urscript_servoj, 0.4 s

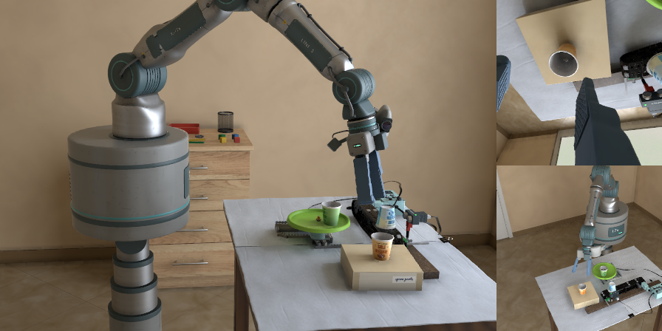R joints 41 50 79 3 34 -8, 583 -466 186, 23 -16 -96, 57 82 0, 70. Torso joints 230. Camera 123 -1725 592, 13 96 -25, 99 -13 1
servoj([0.7108, 0.8789, 1.3819, 0.0540, 0.6005, -0.1423])
rq_move(58)
set_torso([0.230])

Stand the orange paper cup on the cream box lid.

servoj([0.7114, 0.8631, 1.3841, 0.0532, 0.6194, -0.1420])
